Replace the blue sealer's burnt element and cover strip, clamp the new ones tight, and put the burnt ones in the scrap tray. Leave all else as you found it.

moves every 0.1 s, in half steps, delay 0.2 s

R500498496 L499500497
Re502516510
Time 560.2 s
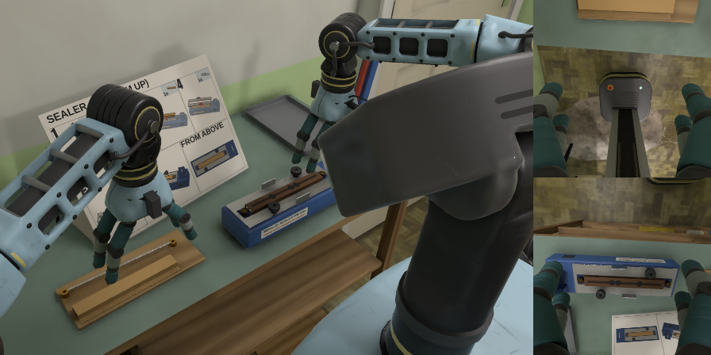C538 R537632441500600500425500434111t519434631i519566631m481566631r481434631e602567399 L463633375500600500575500566112t519566631i519434631m481434631r481566631e434598308

Re510540520
Re516560527
Re515568529 L502498496
Re512568527
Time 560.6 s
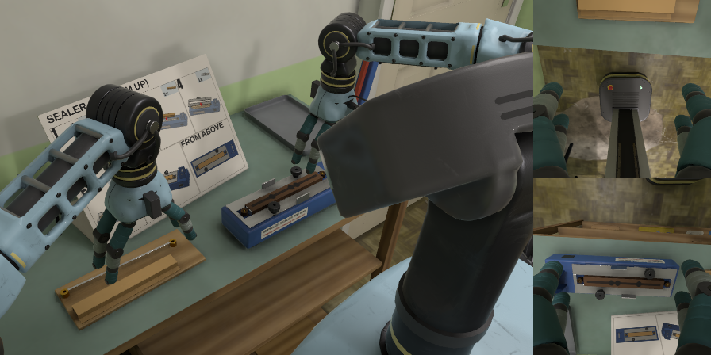C538 R537632440500600500425500434111t519434631i519566631m481566631r481434631e603570400 L463633375500600500575500566112t519566631i519434631m481434631r481566631e434598308

Re506564525
Re503558521
Re501554518
Re497550516
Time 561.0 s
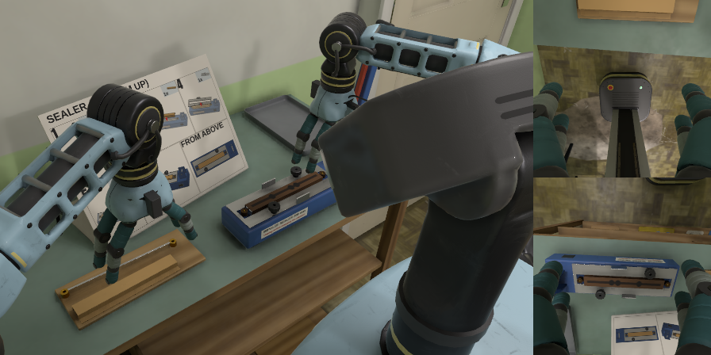C538 R537632440500600500425500434111t519434631i519566631m481566631r481434631e605581405 L464633375500600500575500566112t519566631i519434631m481434631r481566631e434598308

Re496546514
hold
R501498498
hold
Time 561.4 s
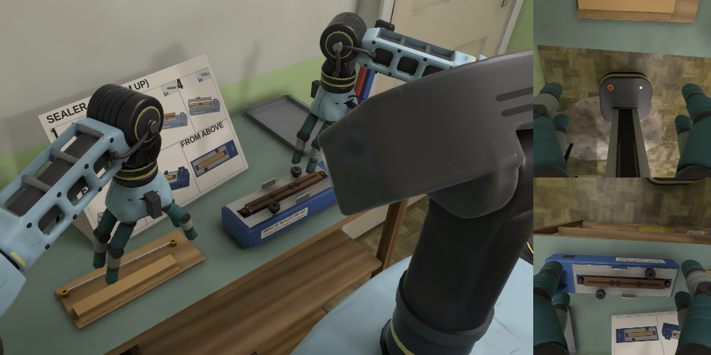C538 R537632440500600500425500434111t519434631i519566631m481566631r481434631e605590408 L464633375500600500575500566112t519566631i519434631m481434631r481566631e434598308

hold
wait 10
R508518493497502501500 L495502487t500497501i500505502m500505502r500495502
R517536488494502504500 L491504476500498500500t500487504i500520505m500520505r500480505e487496481
R524552482491504505500 L488504468t500494502i500510503m500510503r500490503e481486469
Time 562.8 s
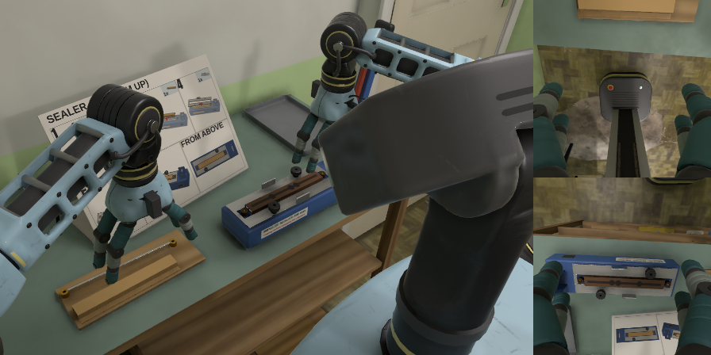C538 R538633441500600500425499434111t519434631i519566631m481566631r481434631e606592408 L463633375500600500575500566112t519566631i519434631m481434631r481566631e433598307

R526558477489504506500e534512485 L487504465500498500500t500482504i500529504m500529504r500471504e481478465
R527560471486504507500 L487504461500498500500t500500499i500500499m500500499r500500499
R526562468485504508500e535512481 L485502460t500486501i500521500m500521500r500479500
R524566463482506509500 L485502460500496500500t500506498i500492498m500492498r500508498
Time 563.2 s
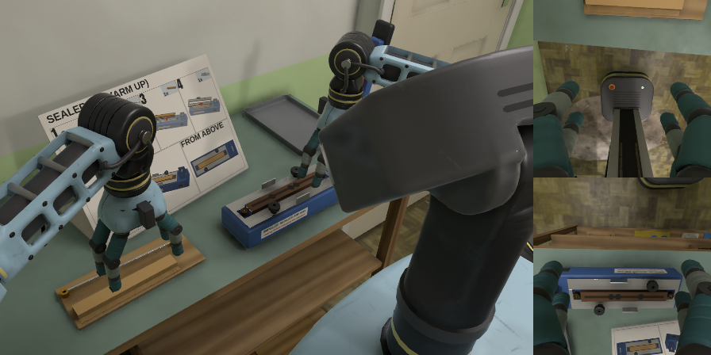C538 R541641438497600494424494436111t519434631i519566631m481566631r481434631e610594406 L462634371500600500574500567082t519552635i519454636m481454636r481546636e431596303

R524568458482508511500 L484504459t500489500i500517499m500517499r500483499
R523568451482508511500e535522477 L484506459500496500500t500507497i500490497m500490497r500510497
R520568448481508513500 L484506457t500495500i500506499m500506499r500494499
R517566444480508515500 L484506457498496499500t500510497i500481496m500481496r500519496
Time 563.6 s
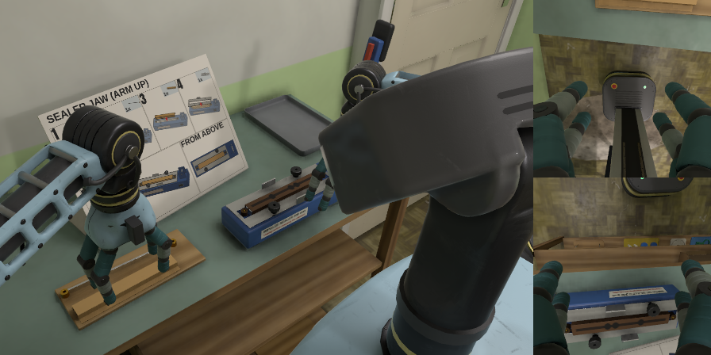C538 R545653432491598485422483440111t519434631i519566631m481566631r481434631e616597403 L459635364500600500573500568071t519548634i519461635m481461635r481539635e428595297

R515566443477510516500 L484506457t500506498i500486497m500486497r500514497
R511564439476510518500e532542473 L483506455498496499500
R507562433476512518500e531548470 L483506455i500495498m500495498r500504498
R501558426476512519500e531552466 L483506452500496500500t500496501i500506501m500506501r500493501e488508455
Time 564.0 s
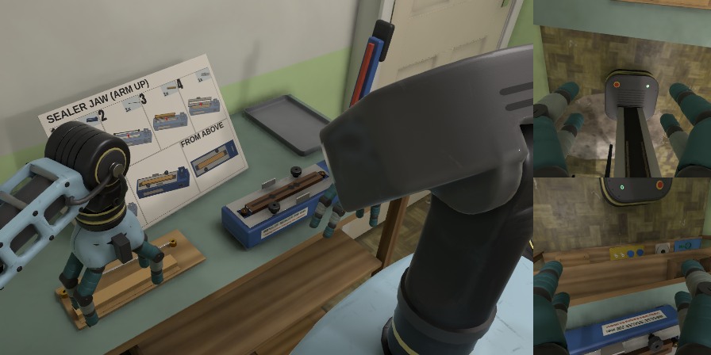C538 R548664422481595474421470447111t519434631i519566631m481566631r481434631e623602398 L456636358500600500572500570092t519555632i519447632m481447632r481553632e425596290

R497554421474514519500e530550463 L483504452t500498500i500501500m500501500r500499500
R493550420473516520500e528556458 L483504452500496500500t500492501i500512501m500512501r500488501
R488546417472518522500 L481506451t500499499i500499499m500499499r500502499
R481542416473518525500 L481508451498496499500t500494500i500511500m500511500r500489500
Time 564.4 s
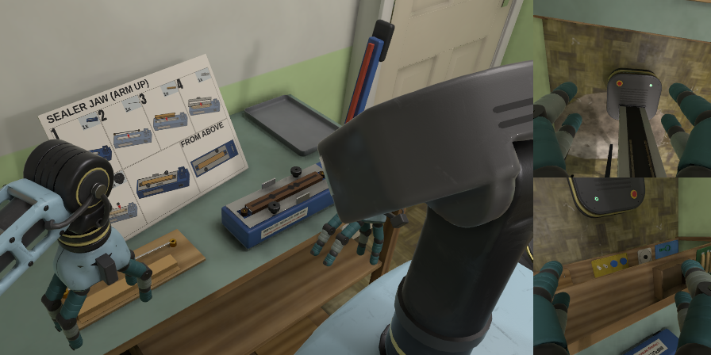C538 R548674410469587462422454458111t519434631i519566631m481566631r481434631e628610393 L454637350500600501570500571089t519553632i519448632m481448632r481551632e423598282

R479540417471520524500 L482510450498496499500t500502499i500496499m500496499r500504499
R474536418471522524500 L482508450
R472530418471524524500 L482508448500496500500t500502499i500495499m500495499r500505499
R466524420471524524500 L482508448
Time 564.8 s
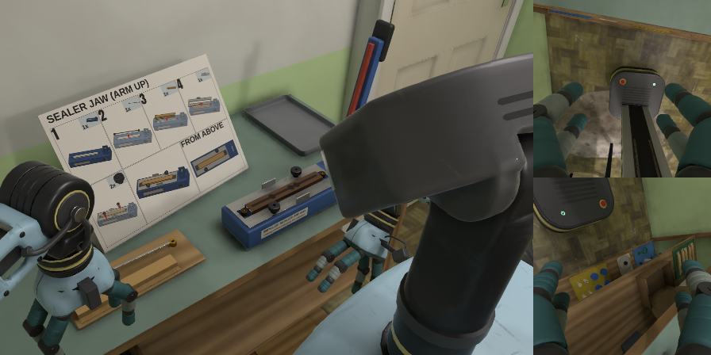C538 R544682396453575453425438476111t519434631i519566631m481566631r481434631e633620384 L450638342500600500569500573081t519550631i519453632m481453632r481547632e421598274

R464518421471526524500 L482508448500496500500t500499500i500501500m500501500r500500499
R460512424470528521500 L482508450t500494501i500508501m500508501r500492501
R458508425470528521500 L482508450498496499500t500498500i500501500m500501500r500499500
R456502429468530521500e504548438 L482508450498496499500t500494500i500508500m500508500r500492500
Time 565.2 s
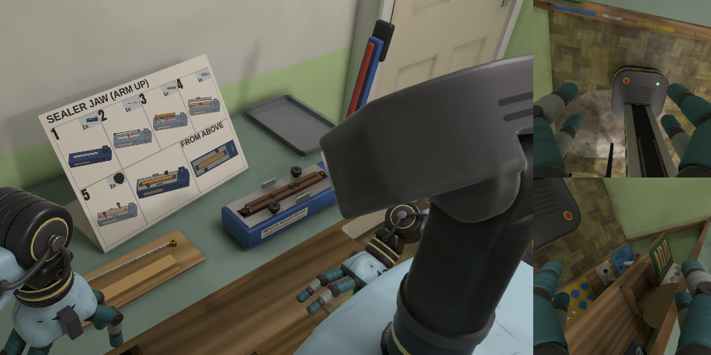C538 R538686383437558450433426498111t519434631i519566631m481566631r481434631e635626376 L447640333500600501567499574085t519551631i519450631m481450631r481550631e421600264

R454500432468530521500 L480506449500496500500t500500499i500499500m500499500r500500499
R453498436467530520500 L480506449500496500500t500501500i500499500m500499500r500501500
R449498439467530518500 L482506450499496502500t500501500i500499499m500499499r500502500
R447498442468530516500 L483506452
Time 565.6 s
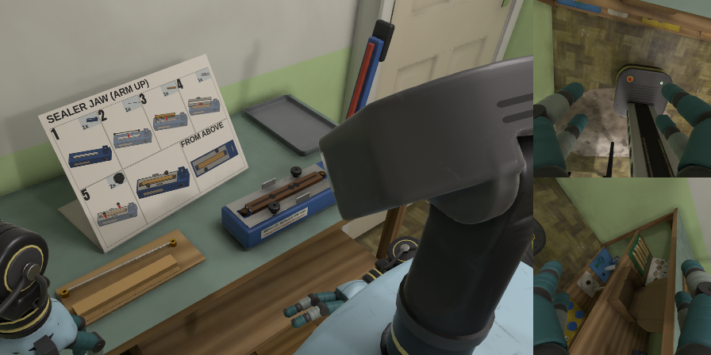C538 R530686371422541453444420523111t519434631i519566631m481566631r481434631e636634367 L444641325501600501566499575076t519546631i519454632m481454632r481545631e422601254

R448496445467530513500 L483506455498496499500i500499500m500499500
R448496445467530513500 L482506454498496499500t500493500i500508500m500508500r500490500
R450498446466528511500e478538428 L481506451500496500500t500497500i500502500m500502500r500498500
R450498446466528511500 L482506450500496500500t500491500i500514500m500514500r500488500
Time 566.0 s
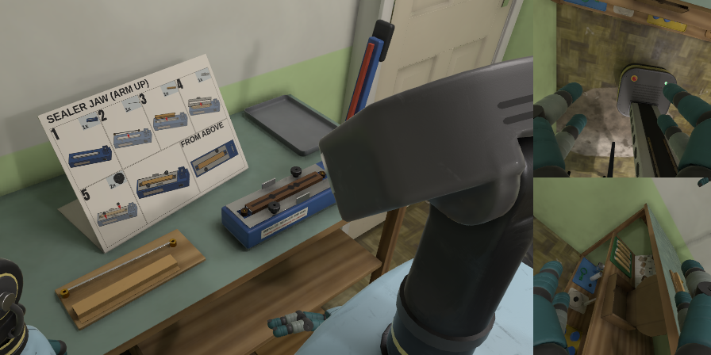C538 R520685361411524461458422547111t519434631i519566631m481566631r481434631e635642357 L440642317500600500564499577078t519547631i519453631m481453631r481547631e425602244

R449498448465526508500 L483506450500496500500t500500501i500499500m500499500r500501500
R449496448466524506500 L483506450t500501500i500499500m500499500
R450494446465522504500 L484506453499496502500t500502500i500496500m500496500r500503500
R451494444465520504500 L484506453
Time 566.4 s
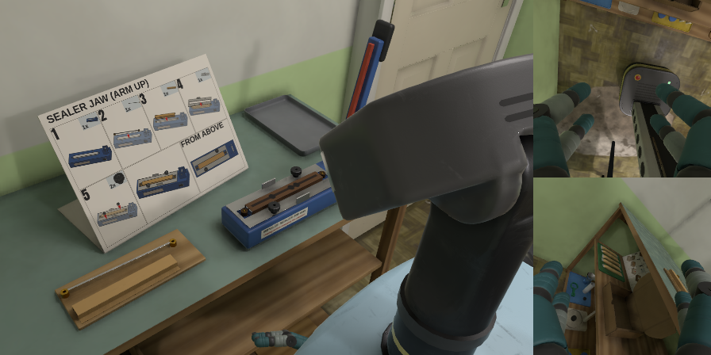C538 R511684352405511473472432568111t519434631i519566631m481566631r481434631e630648344 L437644309501600501562499578064t519541631i519461631m481461631r481539631e429602235

R452494442466518502500 L483506455500496500500i500501500m500501500r500499500
R451494440467516500500 L483506455498496499500t500495500i500509500m500509500r500491500
R449490439467514500500e466518449 L484506457t500497500i500502500m500502500r500498500
R448486436467512500500 L484506457t500490499i500514498m500514498r500486498
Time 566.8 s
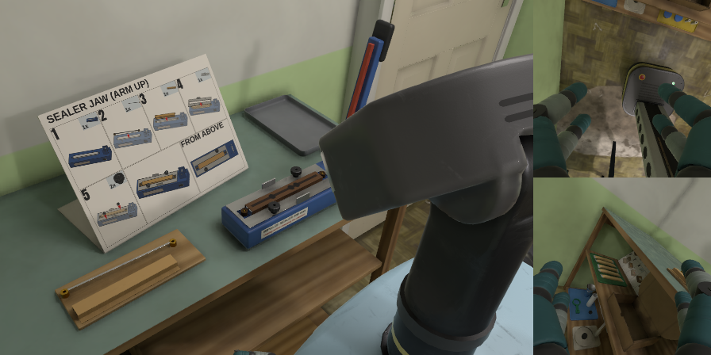C538 R502683343402505483483447583111t519434631i519566631m481566631r481434631e625653335 L434645301500600501561499580068t519542631i519458631m481458631r481541631e435602226

R449484434470510499500 L484506457500496500500t500499500i500500499m500500499r500500499
R451482431470508497500 L484506457i500498500m500498500r500502500
R453480430470506497500 L486506458500496500500t500502501i500495501m500495501r500505501
R456476429472504498500 L487506461t500501500
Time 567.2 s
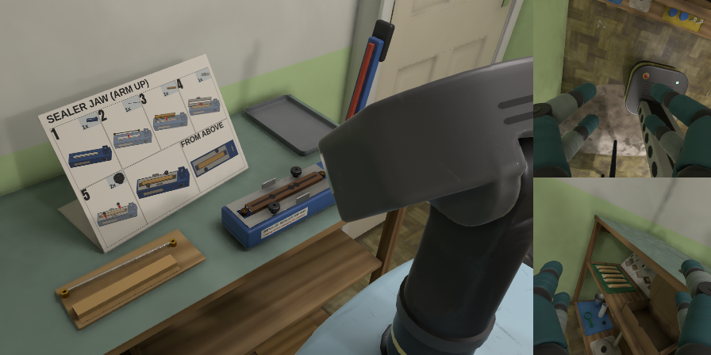C538 R492681332401502489489464593111t519434631i519566631m481566631r481434631e619655327 L431646293501600501559499581053t519536631i519466630m481466630r481533631e441602219

R459476428472502498500e470512479 L486504463499496502500t500499500i500501500m500501500r500499500
R462472430475498497500e471514491 L488504464i500501500m500501500r500499500
R464470430475496497500 L488502464
R466468431477496498500 L490504464498498499500t500493499i500510499m500510499r500490499e530506479
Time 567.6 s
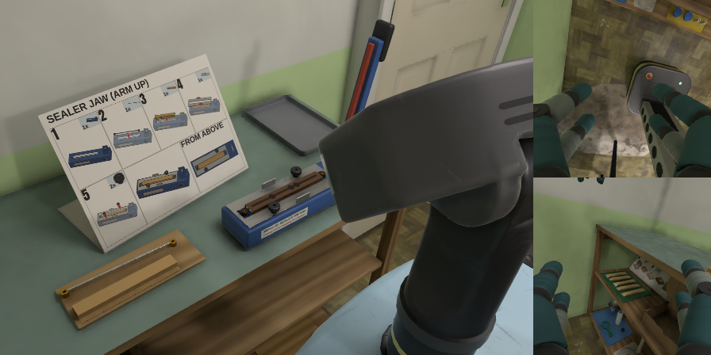C538 R483676318400502492492482598111t519434631i519566631m481566631r481434631e613658321 L428647286500600501557499582058t519537631i519463631m481463631r481537631e449602213

R467466429478496499500 L489504466498498499500t500497500i500503500m500503500r500498500
R468462430481494498500e461534537 L489504466500496500500t500491499i500514498m500514498r500486498
R474462433483492499500e458534542 L490504469t500501500i500498500m500498500r500502500
R485474451 L494502480r500503500
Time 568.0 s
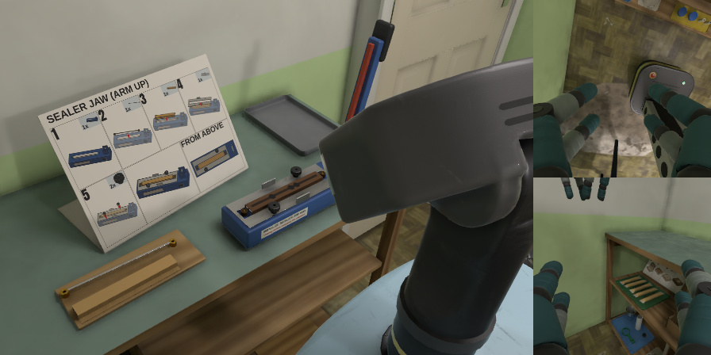C538 R478671308400502490490493599111t519434631i519566631m481566631r481434631e609661321 L426648280501600501556499583049t519533631i519468631m481468631r481532631e452603210

hold
hold
hold
hold
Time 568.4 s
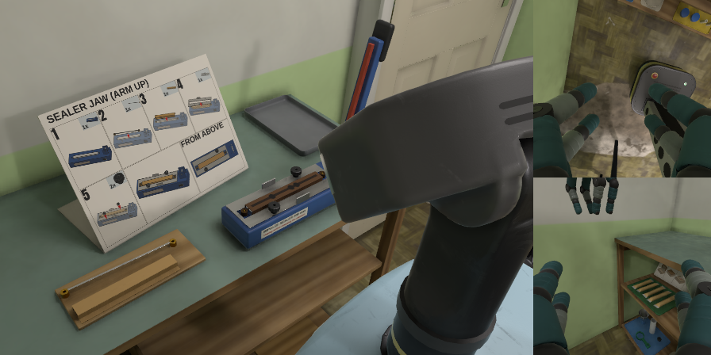C538 R475667300401502487487499599111t519434631i519566631m481566631r481434631e603665326 L425648277501600501555499583050t519534631i519467631m481467631r481533631e456603208

hold
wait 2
R503498503 L504498502
hold
hold
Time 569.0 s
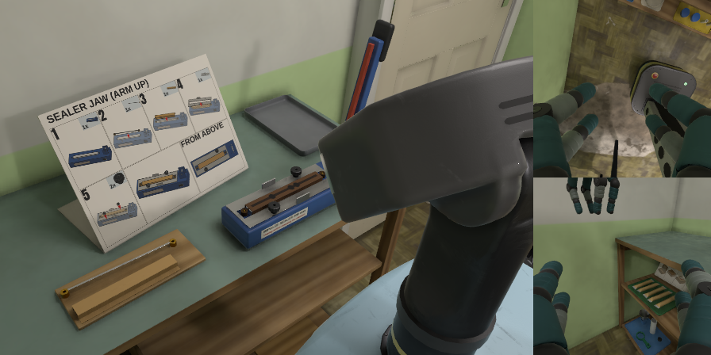C538 R475667300401502487487499599111t519434631i519566631m481566631r481434631e603665327 L425648277501600501555499583051t519534631i519466631m481466631r481534631e456603208

hold
hold
B500498499
B502493498
B504486496
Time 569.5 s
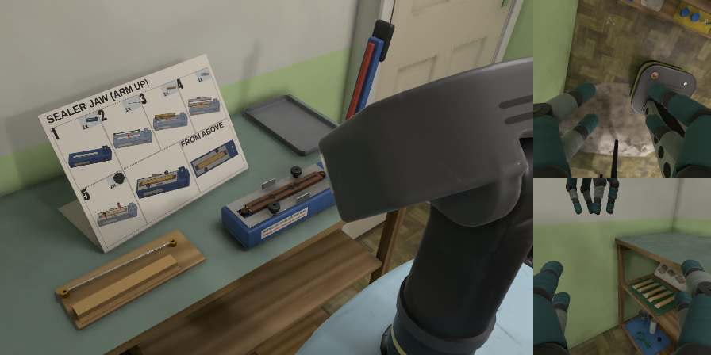C538 R475667300401502487487499599111t519434631i519566631m481566631r481434631e603665327 L425648277501600501555499583051t519534631i519466631m481466631r481534631e456603208

B506479493
B508471490
L502498505 B511464488
R501500503 B512457486
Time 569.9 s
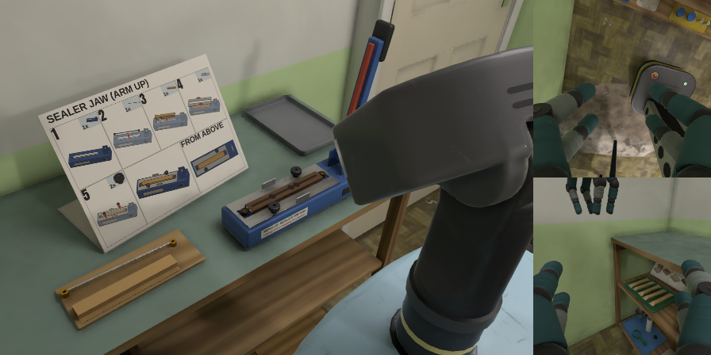C538 R479667307401502489489499599111t519434631i519566631m481566631r481434631e607665331 L429648284501600501557499582051t519534631i519466631m481466631r481534631e458603214

B513452484
B515447483
B516442481
B517437480
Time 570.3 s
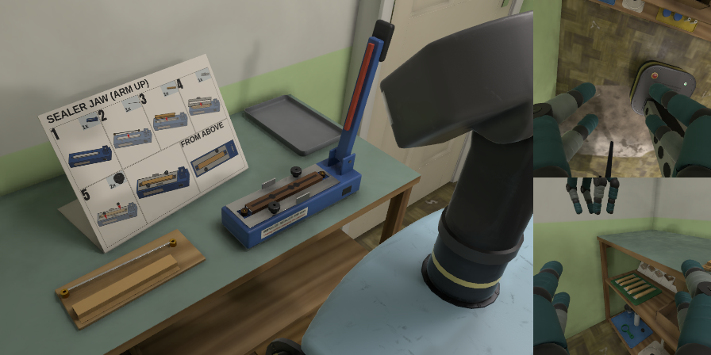C538 R490667326400502493493499600111t519434631i519566631m481566631r481434631e619665344 L439648306501600501560499580051t519534631i519466631m481466631r481534631e465603233

B518434479
B519432478
B519431477
B519430477
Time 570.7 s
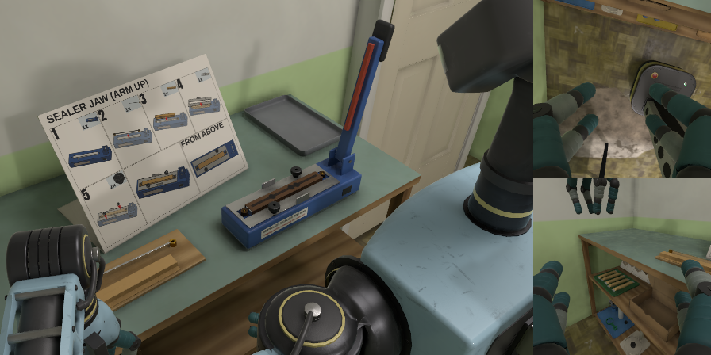C538 R508667353400502499499499600111t519434631i519566631m481566631r481434631e636665362 L456648336501600501565499576051t519534631i519466631m481466631r481534631e477603260

B519429477
B519430477
B518432478
B518435479
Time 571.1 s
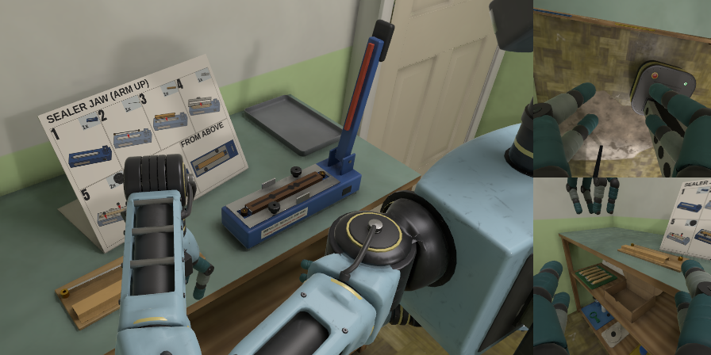C538 R530667381400502506506499600111t519434631i519566631m481566631r481434631e658665382 L476648368501600501570499571051t519534631i519466631m481466631r481534631e492603291

B517439480
B516443481
B514447483
B513452484
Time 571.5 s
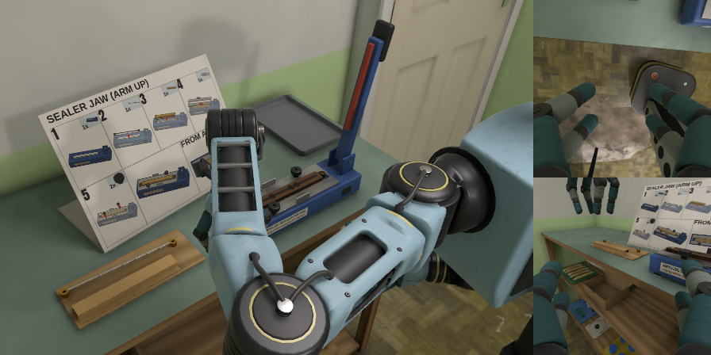C538 R553667408401502513513499599111t519434631i519566631m481566631r481434631e684665402 L499648399501600501575499566051t519534631i519466631m481466631r481534631e512603324

B511458486
B510465489
B508472491
L499500497500500500500 B506480493
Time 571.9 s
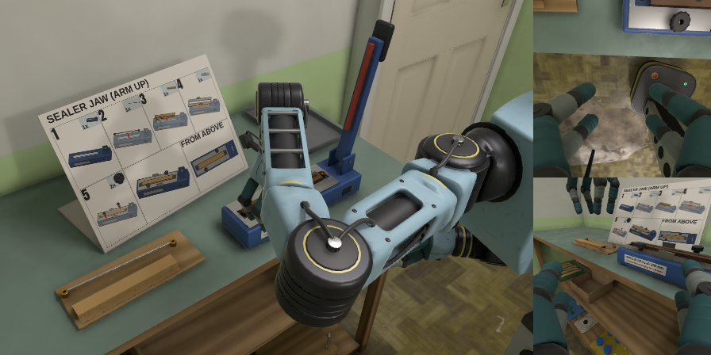C538 R568667422401502516516500599111t519434631i519566631m481566631r481434631e696665410 L513648415501600500577499563051t519534631i519466631m481466631r481534631e521603338

B504487496
hold
hold
hold
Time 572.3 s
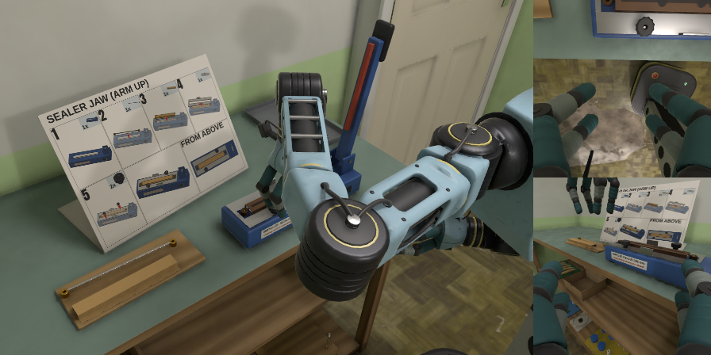C538 R574667429402502518518499598111t519434631i519566631m481566631r481434631e704665415 L520648422501600500578499562051t519534631i519466631m481466631r481534631e528603346

hold
hold
hold
B504500500
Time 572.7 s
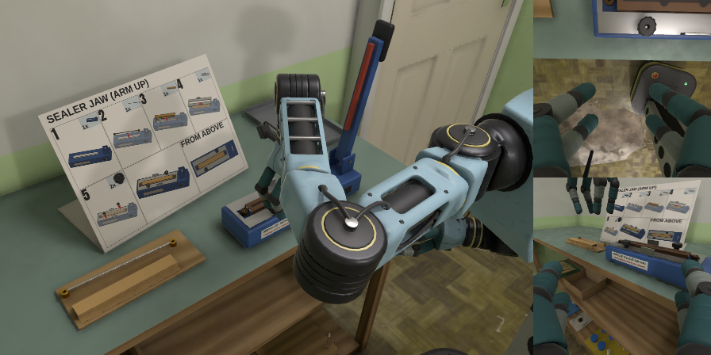C538 R574667428402502518518499598111t519434631i519566631m481566631r481434631e704665415 L519648422501600501578499562051t519534631i519466631m481466631r481534631e528603347

B515498499
B530496498
B541495497
B544495496
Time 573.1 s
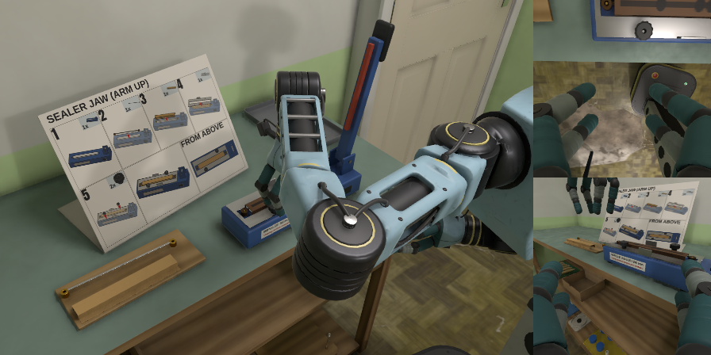C538 R573666431402501518518499598111t519434631i519566631m481566631r481434631e704665417 L518648424501600501578499562051t519534631i519466631m481466631r481534631e527603349

B536496497
B521498499
hold
hold
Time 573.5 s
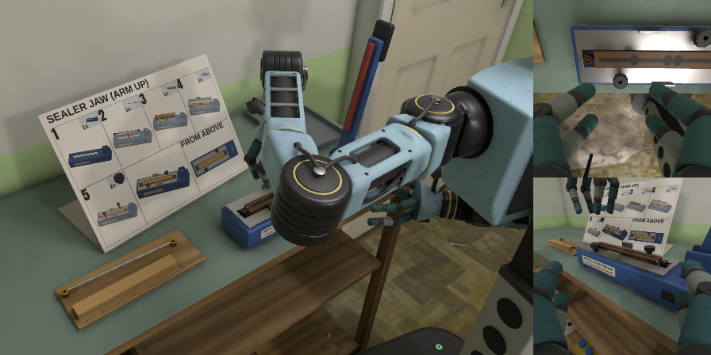C538 R568667451402502519519500598111t519434631i519566631m481566631r481434631e699665433 L513649445501600500579500561051t519534631i519466631m481466631r481534631e521603367

hold
hold
hold
hold
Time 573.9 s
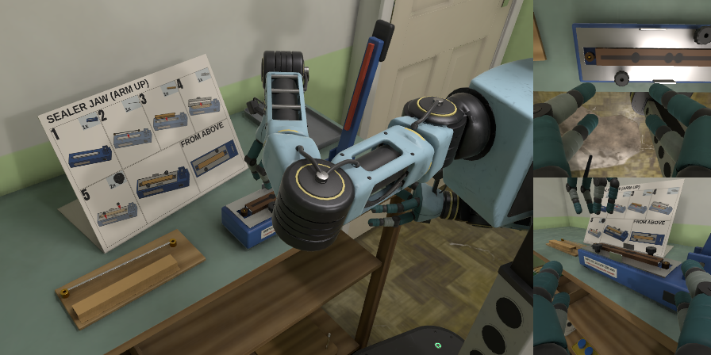C538 R568667449402502519519499598111t519434631i519566631m481566631r481434631e698665434 L514648442501600501579499561051t519534631i519466631m481466631r481534631e521603368

hold
L503500497t500499500i500501500m500501500r500499500
L503512499t500497500i500505500m500505500r500495500
L503526499t500489498i500517497m500517497r500483497
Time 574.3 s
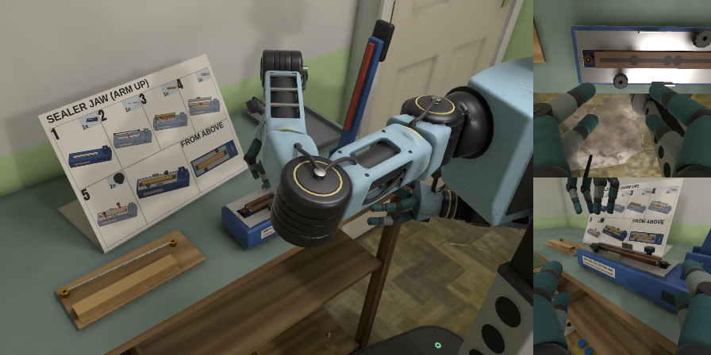C538 R568667449402502519519499598111t519434631i519566631m481566631r481434631e698665434 L513648443501600500579499561051t519534631i519466631m481466631r481534631e521603368

L503538497t500494500i500509499m500509499r500491499
L504544495t500482496i500526492m500526492r500474492
L505546494t500501501i500496501m500496501r500504501
L503546495t500502501i500496502m500496502r500504502
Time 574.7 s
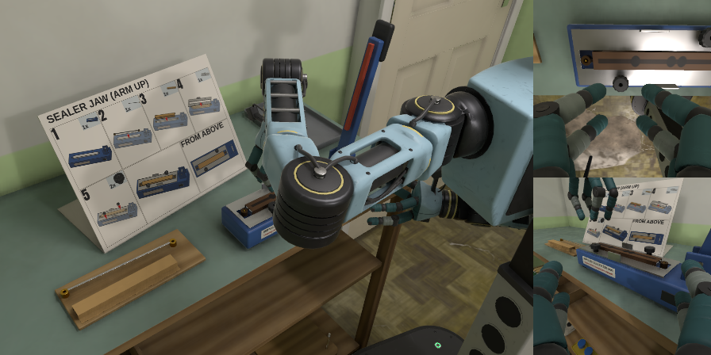C538 R568667449402502519519499598111t519434631i519566631m481566631r481434631e698665434 L514653443501600500579499561032t519526630i519478630m481478630r481522630e521602367

L503544495499500502500t500506502i500489504m500489504r500511504
L503538497
L503526499
hold
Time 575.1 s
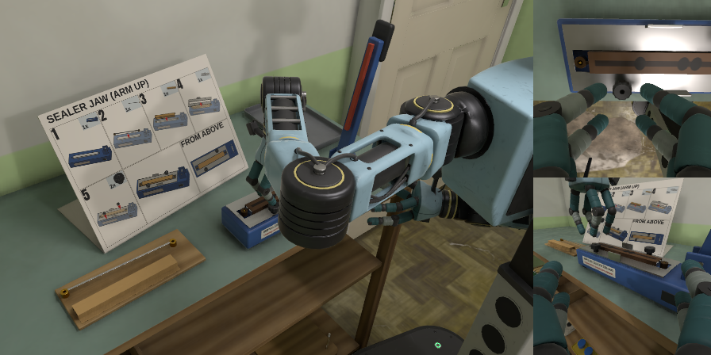C538 R568667449402502519519499598111t519434631i519566631m481566631r481434631e698665434 L514661442500600500579500561032t519525631i519477631m481477631r481523631e522601366

hold
hold
hold
L508500493
L513502486
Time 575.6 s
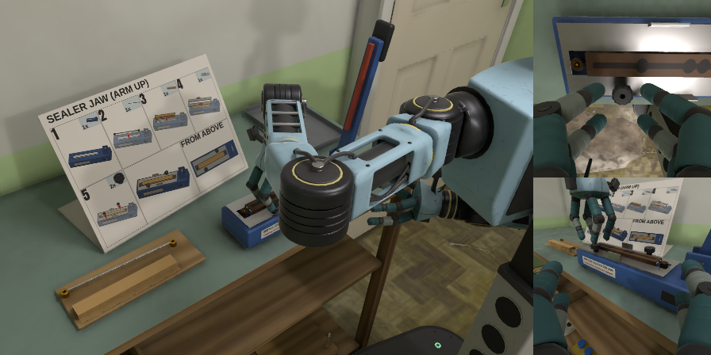C538 R568667449402502519519499598111t519434631i519566631m481566631r481434631e698665434 L514663442500600500579500561033t519525631i519476631m481476631r481525631e522601367

L517508482e520504481
Re500500500 L517512482
L514516489e515504487
Re498488490 L507518494
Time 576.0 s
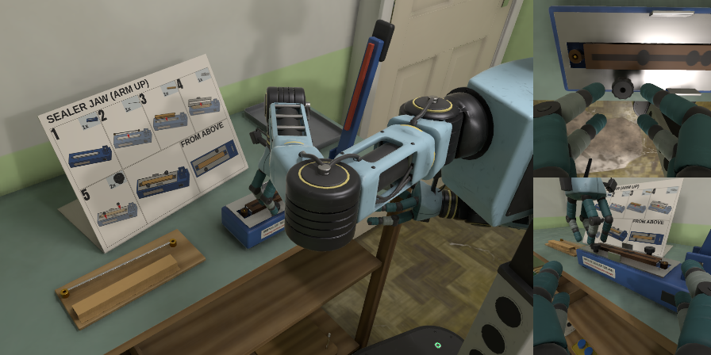C538 R568667449402502519519499598111t519434631i519566631m481566631r481434631e698666435 L516664439500600500579500561033t519525631i519476631m481475631r481525631e524601365

L503522497500500500500e502508496
Re499482484 L502520501
L502516501
L502508501
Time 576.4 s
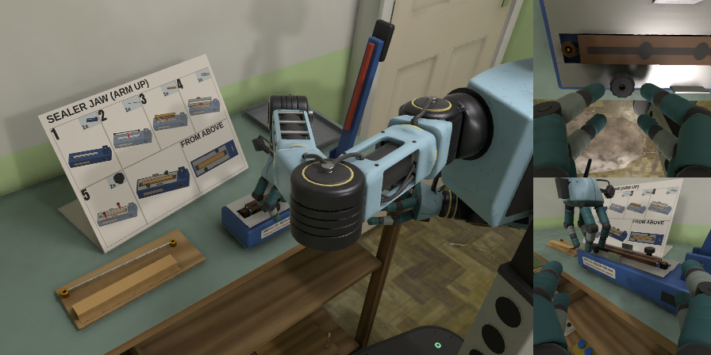C538 R568667449402502519519499598111t519434631i519566631m481566631r481434631e698666435 L517668438500600500579500561033t519525631i519475631m481475631r481525631e525600364

hold
hold
hold
Lt500496500i500505500m500505500r500495500
hold
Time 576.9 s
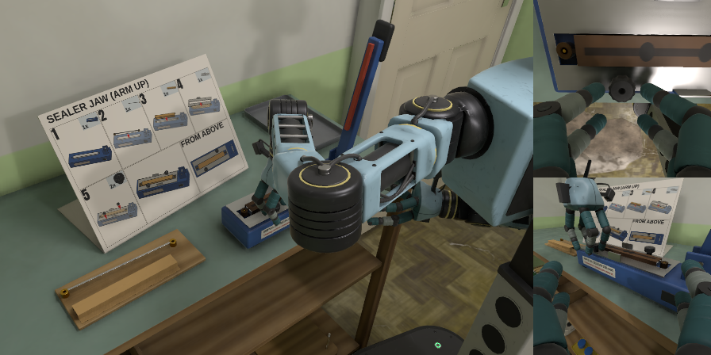C538 R568667449402502519519499598111t519434631i519566631m481566631r481434631e698665434 L517669438500600500579500561033t519525631i519475631m481475631r481525631e525600364

Lt500496500i500505500m500505500r500495500
Lt500496500i500505500m500505500r500495500
Lt500496500i500506500m500505500r500495500
Lt500496501i500501500m500505500r500495500
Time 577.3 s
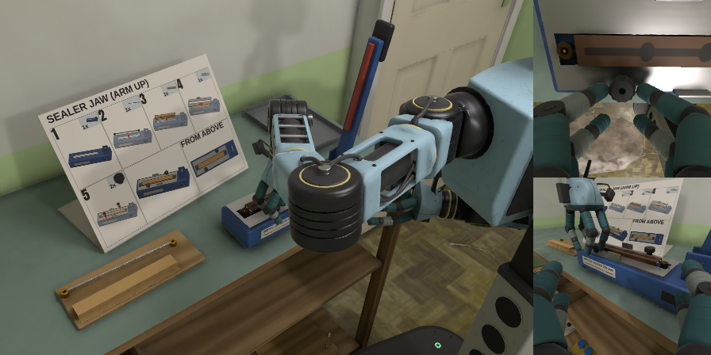C538 R568667449402502519519499598111t519434631i519566631m481566631r481434631e698665434 L517669438500600500579500561025t519521631i519480631m481480631r481520631e525600364

Lt500501500m500505500r500495500
Li500500499m500505500r500495500
Lm500505500r500495500
Lm500505500r500495500
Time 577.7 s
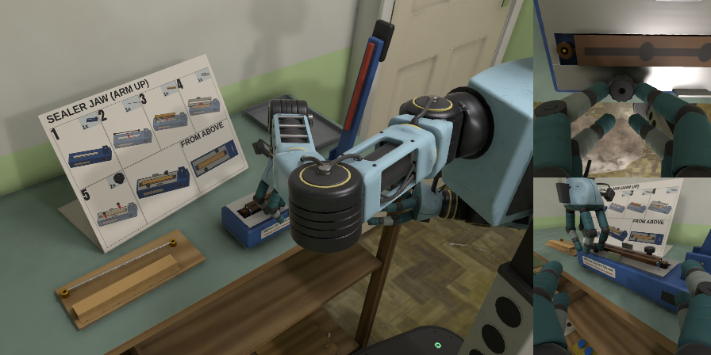C538 R568667449402502519519499598111t519434631i519566631m481566631r481434631e698665434 L517669438500600500579500561024t519520632i519480632m481486631r481514631e525600364

Lm500505500r500495500
Lm500505500r500495500
hold
Lt500496499i500506498m500504498r500496498
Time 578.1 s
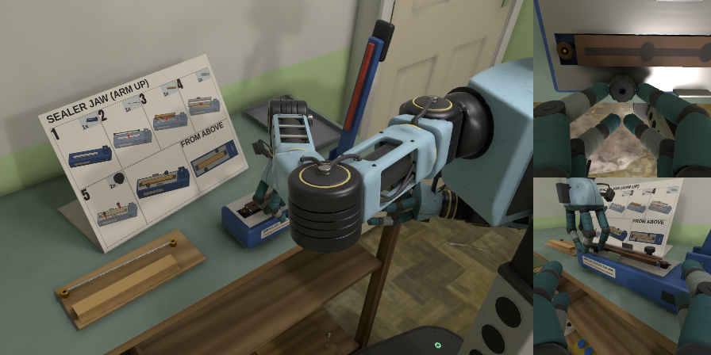C538 R568667449402502519519499598111t519434631i519566631m481566631r481434631e698665434 L517669438500600500579500561025t519521631i519480631m481491631r481509631e525600364

Lt500493498i500511496m500509495r500491495
Lt500493498i500512496m500510495r500490495
Li500512496m500509495r500491495
Lt500493498i500512496m500510495r500490495
hold
Li500512496
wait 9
L502498501500492500500
L502498501500480500500
L502498501500470500500
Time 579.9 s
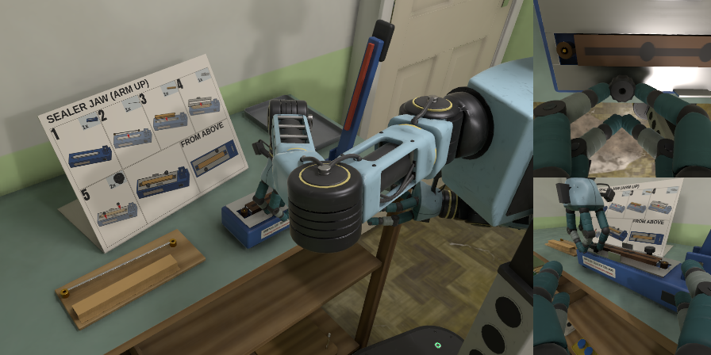C538 R568667449402502519519499598111t519434631i519566631m481566631r481434631e698665434 L517669438500600500579500562021t519519631i519482631m481494630r481506630e525600364

L502498501502464501500
L500498500502460501500t500492497i500512496m500511495r500489495
L500498500500460500500
L500498500500460500500i500510497
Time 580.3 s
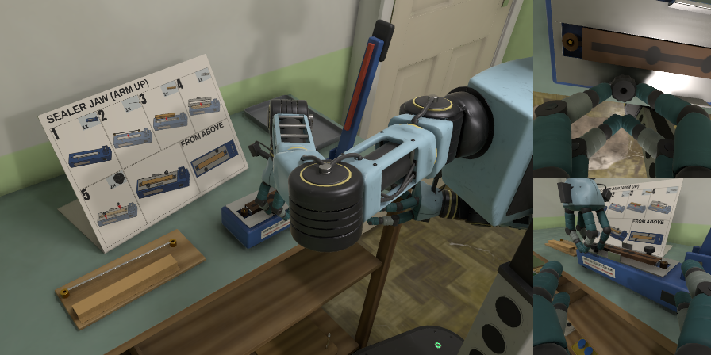C538 R568667449402502519519499598111t519434631i519566631m481566631r481434631e698665434 L517669438500600501565499576020t518520631i519484630m481494630r481506630e525600364

L500500500500460500500i500508497
L500500500500458500500
L500500500500512500500
Lt501489497i500506498
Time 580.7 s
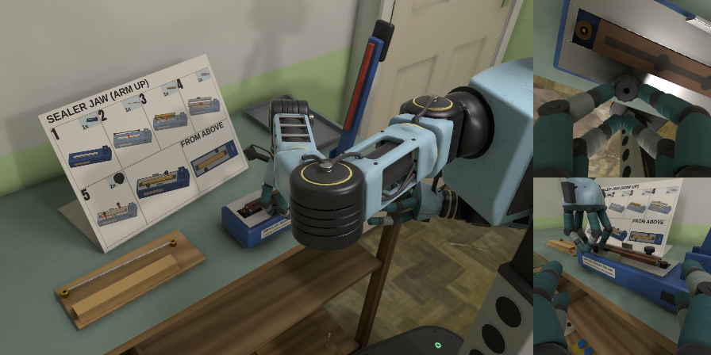C538 R568667449402502519519499598111t519434631i519566631m481566631r481434631e698665434 L518669439500600501549499587019t518521631i519486630m481494630r481506630e525600364

hold
hold
hold
L502500501t500495499i500504499m500506498r500494498
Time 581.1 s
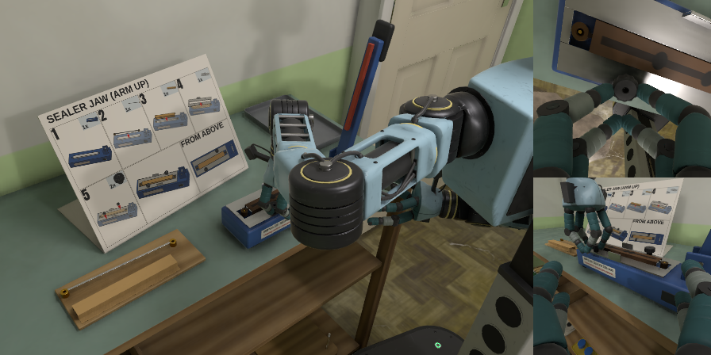C538 R568667449402502519519499598111t519434631i519566631m481566631r481434631e698665434 L518669439501600501556499583019t518521631i519485630m481494630r481506630e525599364

Lt500501500i500501500m500499500r500499500
Lt500503500i500498500m500498500r500502500
Lt500504500i500497500m500497500r500503500
Lt500502500
Li500499500m500497500r500503500
